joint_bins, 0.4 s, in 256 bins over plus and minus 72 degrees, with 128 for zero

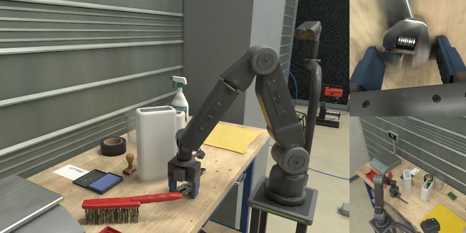R joints -36 18 129 0 34 -59, 291 153 14, 0 0 -100, -100 -8 0, 69. Camera -98 863 520, 49 -82 -29, -86 -52 1

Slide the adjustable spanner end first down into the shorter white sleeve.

128 128 128 128 128 128 79
